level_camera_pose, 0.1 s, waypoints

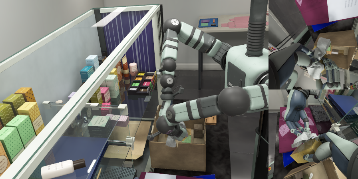R 102 739 1024, 49 84 -23, -81 33 -48, 46, tips 12 9 105, 17 68 105, 3 68 105, -10 68 102. L 94 732 973, -9 35 93, -71 -68 19, 0, tips 11 -35 104, 18 -43 106, 3 -41 106, -10 -38 102. Base. Camera 1093, -5 46 88, 99 11 0
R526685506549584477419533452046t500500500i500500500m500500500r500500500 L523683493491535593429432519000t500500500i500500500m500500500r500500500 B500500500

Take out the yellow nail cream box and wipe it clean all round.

R531682503529595489440509421032t502534491i500481496m500489498r500497500 L531688488500508600437422506000t506472484i497520490m501512493
